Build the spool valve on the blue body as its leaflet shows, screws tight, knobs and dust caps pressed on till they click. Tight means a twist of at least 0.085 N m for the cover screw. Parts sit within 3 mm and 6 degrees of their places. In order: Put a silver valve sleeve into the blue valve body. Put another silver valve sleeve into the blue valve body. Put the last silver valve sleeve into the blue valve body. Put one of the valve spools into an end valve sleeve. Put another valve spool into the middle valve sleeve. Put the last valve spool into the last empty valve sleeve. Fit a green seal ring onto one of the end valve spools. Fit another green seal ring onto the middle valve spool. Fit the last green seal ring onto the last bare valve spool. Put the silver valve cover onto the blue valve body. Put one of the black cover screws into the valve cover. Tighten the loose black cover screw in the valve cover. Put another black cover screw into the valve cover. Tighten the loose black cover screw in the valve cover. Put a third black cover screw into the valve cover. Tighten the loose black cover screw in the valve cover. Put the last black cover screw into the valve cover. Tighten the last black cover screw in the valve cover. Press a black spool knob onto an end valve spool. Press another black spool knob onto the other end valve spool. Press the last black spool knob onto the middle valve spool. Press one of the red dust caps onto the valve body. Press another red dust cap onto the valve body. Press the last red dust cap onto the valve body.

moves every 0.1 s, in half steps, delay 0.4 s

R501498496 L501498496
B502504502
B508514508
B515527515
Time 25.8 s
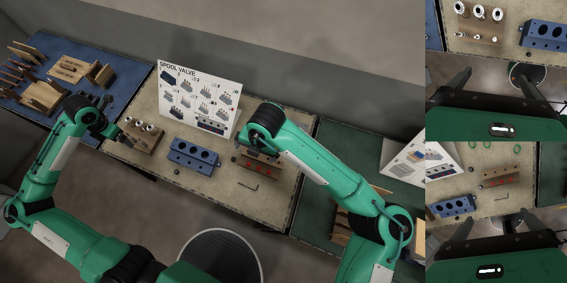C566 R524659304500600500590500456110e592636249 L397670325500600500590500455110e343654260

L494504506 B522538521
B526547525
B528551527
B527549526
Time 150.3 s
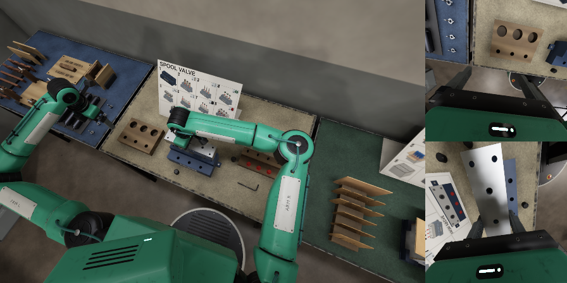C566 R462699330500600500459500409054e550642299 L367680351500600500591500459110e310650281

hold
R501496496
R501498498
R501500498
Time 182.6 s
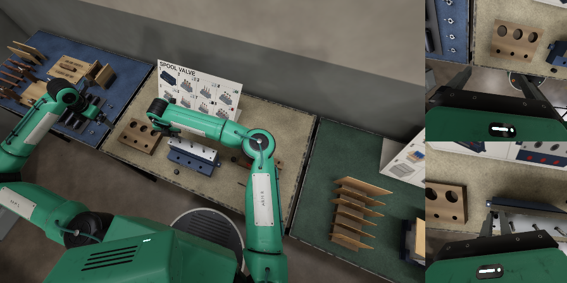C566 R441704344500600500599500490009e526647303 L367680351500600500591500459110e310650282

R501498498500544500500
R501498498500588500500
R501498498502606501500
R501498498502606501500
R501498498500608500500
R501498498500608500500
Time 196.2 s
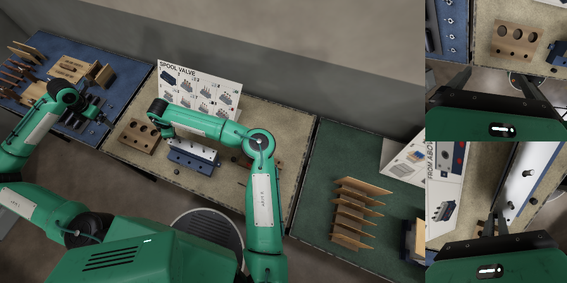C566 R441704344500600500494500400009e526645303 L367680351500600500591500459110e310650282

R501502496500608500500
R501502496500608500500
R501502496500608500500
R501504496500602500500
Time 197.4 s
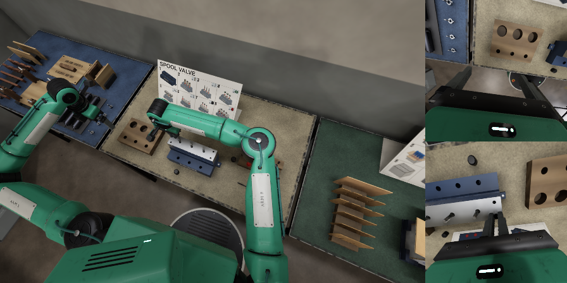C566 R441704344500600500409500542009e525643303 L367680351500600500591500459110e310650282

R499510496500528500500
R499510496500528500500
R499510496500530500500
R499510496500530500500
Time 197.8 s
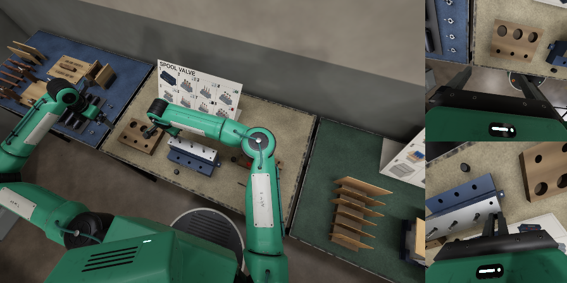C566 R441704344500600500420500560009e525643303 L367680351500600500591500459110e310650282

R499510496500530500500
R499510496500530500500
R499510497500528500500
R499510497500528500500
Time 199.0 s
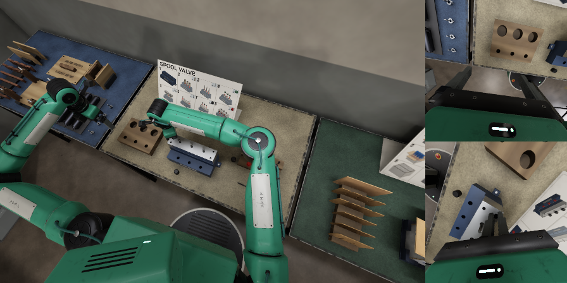C566 R441704344500600500473500596009e525641303 L367680351500600500591500459110e310650282

R501504498500518500509
R501498498500500500500
R501496498500454500500
R501496496500412500500
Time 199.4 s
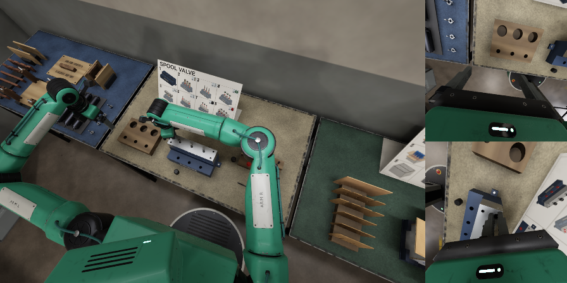C566 R441704344500600500494500600009e525641303 L367680351500600500591500459110e310650282

R501496496502392501500
R503498497502388501500
R501498496500388500500
R501498496500388500500
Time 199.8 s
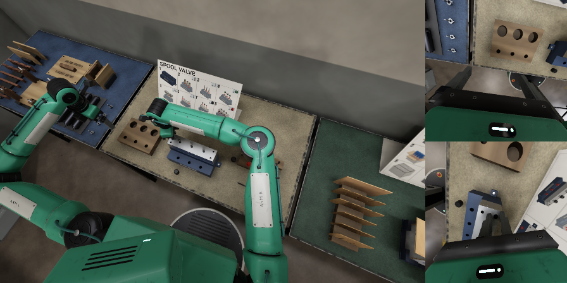C566 R441704344500600500477500597018e525641303 L367680351500600500591500459110e310650282

R501498498500390500500
R501498498500396500500
R501498496500434500500
R501498496500476500500
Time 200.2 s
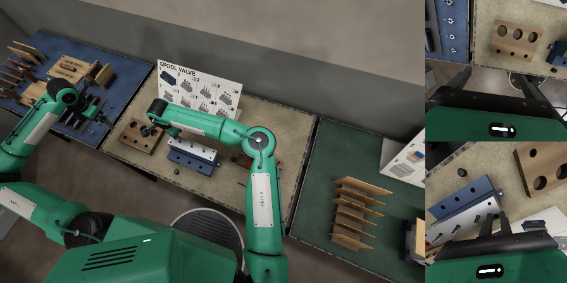C566 R441704344500600500413500549018e525643303 L367680351500600500591500459110e310650282

hold
R501498498502500501482
hold
R503498499500500500500
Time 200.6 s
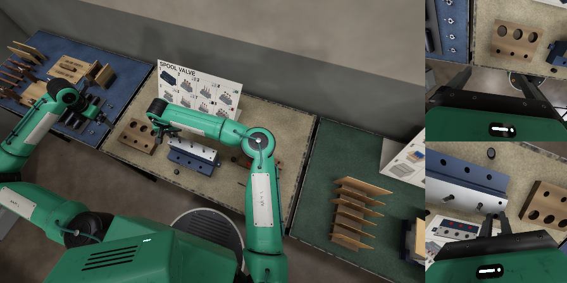C566 R441704344500600500400500492018e525644303 L367680351500600500591500459110e310650282

hold
R501498498500508500500
R501500498500544500500
R501500496500584500500
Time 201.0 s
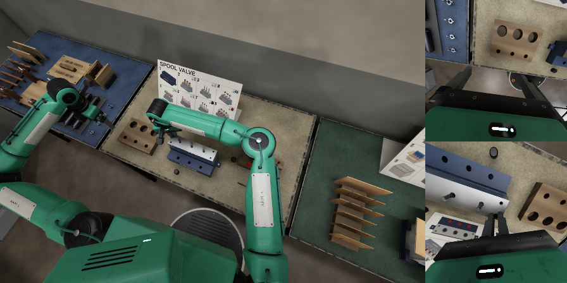C566 R441704344500600500400500491009e525644303 L367680351500600500591500459110e310650282

R501500496502606501500
R501502498502604501500
R501502498500578500500
R501504498500550500500
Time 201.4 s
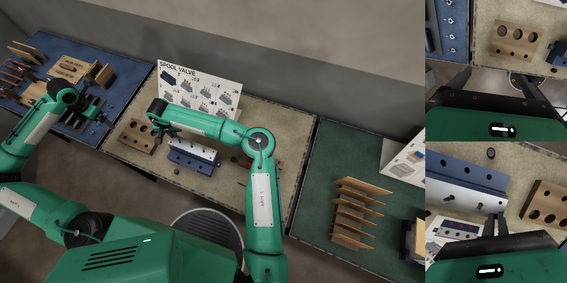C566 R441704344500600499401500513009e525643303 L367680351500600500591500459110e310650282

R501504498500536500500
R501506498500532500500
R501506498500532500500
R501508498499532502500e499516502
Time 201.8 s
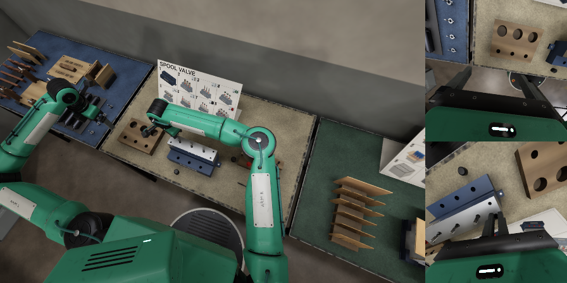C566 R441704344500600500429500570009e525642303 L367680351500600500591500459110e310650282

R499510497499532502500
R499510497500532500500
R499510497500534500500
R501512498500534500500
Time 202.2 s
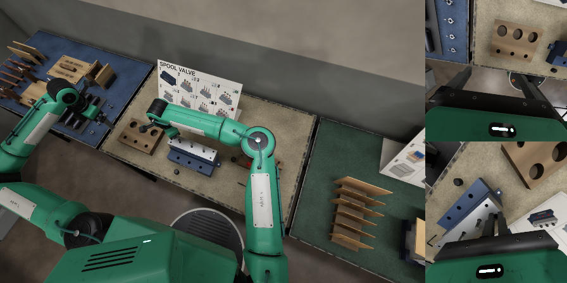C566 R441704344500600500448500585009e525642303 L367680351500600500591500459110e310650282

R501512498500534500500
R501512498500534500500
R501512498500532500500
R501510498500530500514
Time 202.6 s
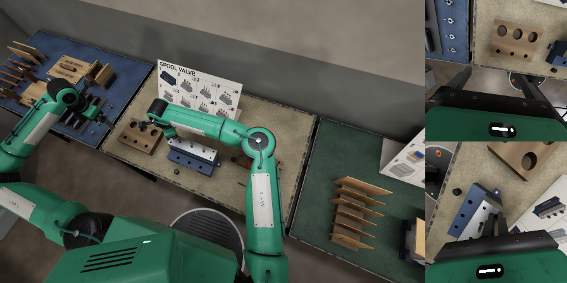C566 R441704344500600500470500595009e525642303 L367680351500600500591500459110e310649282

R501504498500520500509
R499498496
R500496494
R500494494
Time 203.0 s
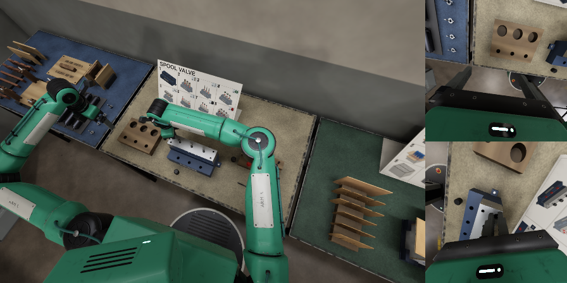C566 R441704344500600500493500600009e525642303 L367680351500600500591500459110e310649282

R501494496
hold
hold
hold
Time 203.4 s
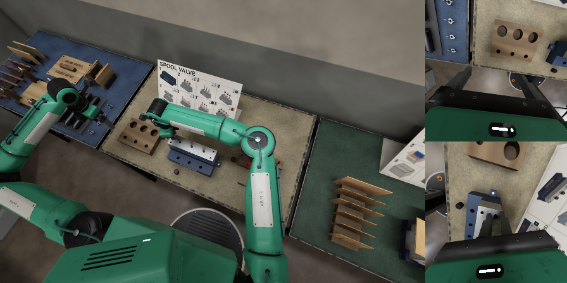C566 R441704344500600500499500600018e525642303 L367680351500600500591500459110e310649281

R503476497 L524500494500500500460
R510454497 L551502489500500500460
R536440494 L582504485502500501460
R565440492 L602508482502500501460
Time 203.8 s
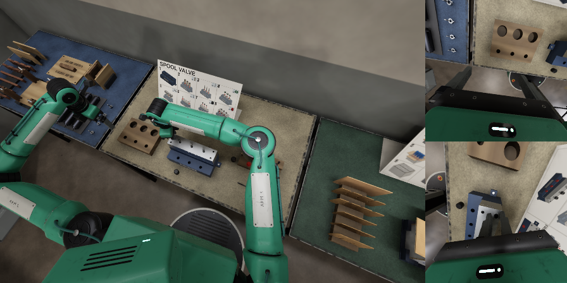C566 R441704344500600500499500600018e525641303 L367680351500600500591500459110e310649281

R588446487 L612510479500500500460
R598458482 L612510479498500499478
R603466480 L611512481
R604470478 L611512481
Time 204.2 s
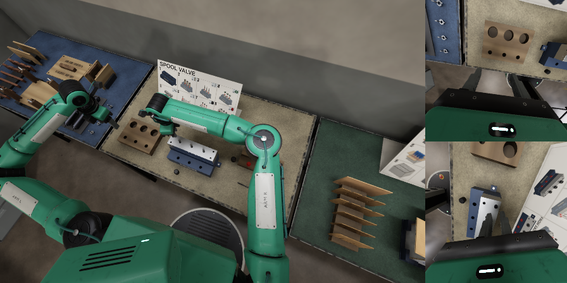C566 R448693343500600500499500600018e532635302 L383681348500600501591500459046e314649290

R604474476e552496485 L610514478e559480572
R605478474e588494462 L610514478e566476571
R606480472 L607512479e576490572
R606482471 L610514478e583496571
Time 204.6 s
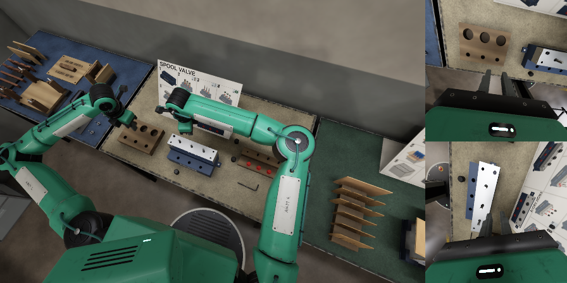C566 R469685340500600500499500600018e552631296 L406684345500600500591500459024e325651306

R605488470 L609514480e586502567
R605486468 L611514483e598500565
R603484467 L611514483
R604490465 L609516480
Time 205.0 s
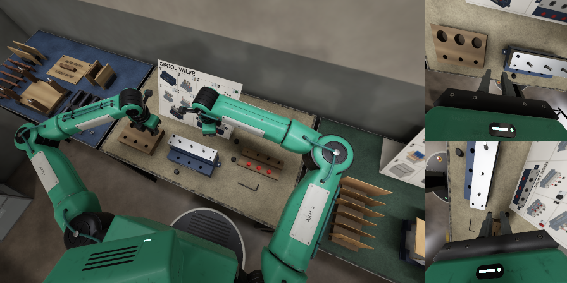C566 R492681334500600500499500600018e572630287 L430688341500600500591500459024e340647321

R604490465 L609514480
R602492465 L609516480
R602492465 L609516480
R603492463 L609518482
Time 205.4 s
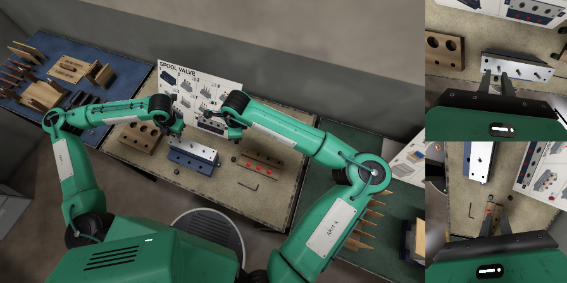C566 R514679328500600500499500600018e589630274 L453691337500600500591500459024e361647334

R604494461 L609518482e610504519
R600498460 L607518481e609502512
R600500460 L607518481e609506505
R600500460 L607518481e609512499
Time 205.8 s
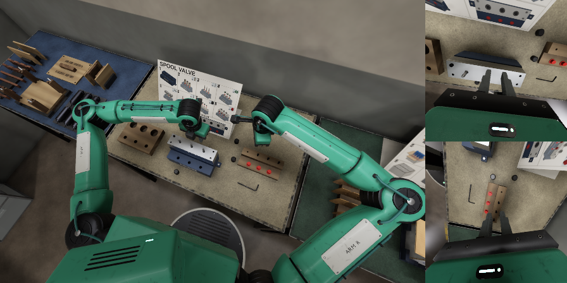C566 R536677321500600500499500600018e603633257 L477695334500600500591500459024e385649342

R598500459 L606518483e609512493
R597500456500500500540 L606522483e607512486
R595500456501500498540 L606524483e607510479
R595502454501500498540 L604526483
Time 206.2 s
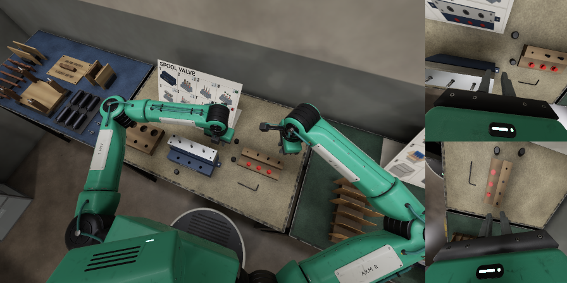C566 R558677313499600500499500600018e613636239 L500699330500600500591500459024e408650343

R594504451500502500540 L597530484
R590502452500502500540e511510423 L588534487503500499500
R576504455499500497524 L564538489
R560502462 L539538493
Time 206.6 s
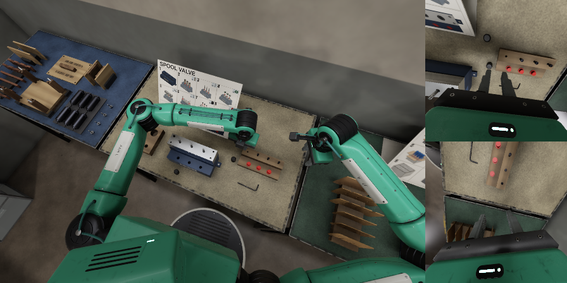C566 R579678303500600500499500600066e619640221 L524705327499600500591500459024e431652339

R540504472 L515530501
R523502483 L501522503
L496512501
L496506499
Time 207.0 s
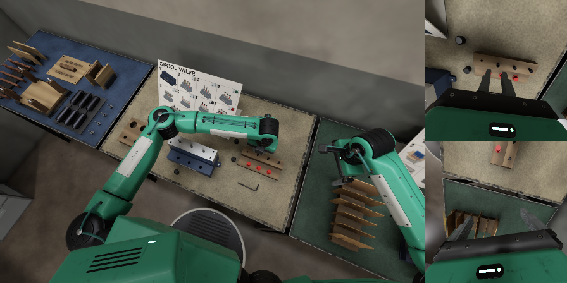C566 R597680294500600500499500600110e621642206 L539713324499600500591501459024e446656333

hold
R499498497
hold
hold
